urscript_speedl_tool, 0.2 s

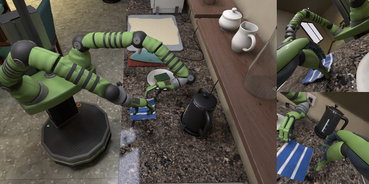R 21 881 617, 14 98 11, 99 -13 -2, 56, tips 15 6 146, 23 76 144, 7 77 144. L 90 952 782, -56 80 -20, 79 59 17, 54, tips 15 -6 146, 23 -75 144, 7 -75 144. Camera 991, 1 76 65, 100 -1 0

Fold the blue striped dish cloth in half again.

speedl(in_tool([0.000, 0.000, 0.000, 0.00, 0.00, 0.00]), a=5) # right
rq_move(135) # right
set_thumb([0.000, 0.000, 0.000]) # right
set_index([0.000, 0.000, 0.000]) # right
set_middle([0.000, 0.000, 0.000]) # right
speedl(in_tool([-0.003, 0.011, -0.005, -0.03, 0.02, -0.01]), a=5) # left
rq_move(139) # left
set_thumb([0.000, 0.000, 0.000]) # left
set_index([0.000, 0.000, 0.000]) # left
set_middle([0.000, 0.000, 0.000]) # left
